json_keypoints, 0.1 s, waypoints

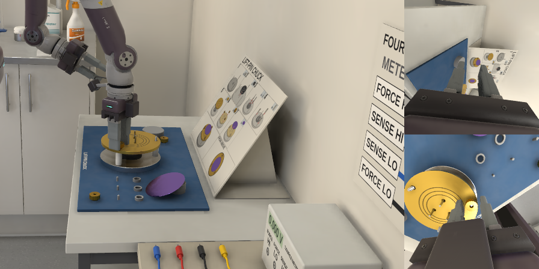R 445 -63 85, 1 0 -100, -55 -84 0, 35. L 399 318 161, 86 -23 -45, 44 -11 89, 30. Base. Camera 384 -1461 642, 18 92 -35, 98 -16 8
{"right": {"points": [444.5, -62.7, 205.4, 460.1, -40.2, 85.4, 430.3, -85.9, 85.4]}, "left": {"points": [295.1, 345.0, 215.6, 409.6, 315.2, 183.6, 387.6, 320.5, 139.1]}, "base": [0.0, 0.0, 0.000]}

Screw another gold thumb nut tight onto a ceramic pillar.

{"right": {"points": [445.5, -61.4, 205.4, 447.0, -35.1, 85.2, 444.4, -89.6, 85.6]}, "left": {"points": [295.2, 345.5, 215.1, 409.9, 315.8, 183.7, 388.2, 320.8, 139.1]}, "base": [-0.1, -0.1, 0.000]}
